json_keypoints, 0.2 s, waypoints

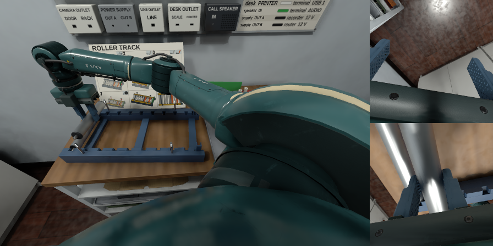R 580 -117 113, -4 4 -100, -75 -66 0, 31. L 433 341 256, 0 0 -100, 0 100 0, 110. Base. Head -50 45. Camera 82 -61 454, 46 -53 -71, -76 -65 0
{"right": {"points": [585.4, -122.0, 232.4, 599.5, -100.0, 112.5, 560.8, -133.6, 112.8]}, "left": {"points": [433.4, 340.8, 376.3, 433.6, 405.7, 256.3, 433.4, 275.7, 256.3]}, "base": [0.0, 0.0, 0.000], "head": [-0.864, 0.792]}

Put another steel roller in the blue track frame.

{"right": {"points": [589.8, -126.7, 217.6, 597.1, -104.4, 98.3, 567.5, -130.2, 98.1]}, "left": {"points": [432.8, 340.5, 376.7, 433.0, 405.3, 256.7, 432.8, 275.3, 256.8]}, "base": [-0.1, 0.0, 0.000], "head": [-0.863, 0.791]}
